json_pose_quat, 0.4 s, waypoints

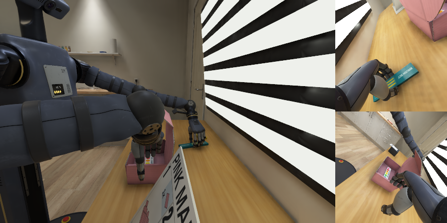R 463 -215 141, -1 16 -99, -6 99 16, 69, tips 15 5 124, 21 88 125, 4 88 125, -12 89 121, -28 91 109. L 680 203 16, 0 0 -100, -28 96 0, 31, tips 16 -23 124, 21 -69 125, 4 -69 125, -13 -68 122, -27 -66 110. Base. Camera 523 -605 376, 1 98 -22, 100 -1 2
{"right": {"position": [0.463, -0.215, 0.141], "rotation": [0.002, 0.029, -0.996, -0.079], "gripper": 0.069, "thumb": [0.015, 0.005, 0.124], "index": [0.021, 0.088, 0.125], "middle": [0.004, 0.088, 0.125], "ring": [-0.012, 0.089, 0.121], "little": [-0.028, 0.091, 0.109]}, "left": {"position": [0.680, 0.203, 0.016], "rotation": [0.002, 0.142, -0.990, 0.002], "gripper": 0.031, "thumb": [0.016, -0.023, 0.124], "index": [0.021, -0.069, 0.125], "middle": [0.004, -0.069, 0.125], "ring": [-0.013, -0.068, 0.122], "little": [-0.027, -0.066, 0.110]}, "base": [0.000, 0.000, 0.000]}

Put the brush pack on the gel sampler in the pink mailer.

{"right": {"thumb": [0.015, 0.005, 0.125]}, "left": {"position": [0.680, 0.204, 0.031], "gripper": 0.017, "thumb": [0.014, -0.028, 0.123], "index": [0.021, -0.065, 0.124], "middle": [0.005, -0.067, 0.125], "ring": [-0.012, -0.066, 0.121]}}
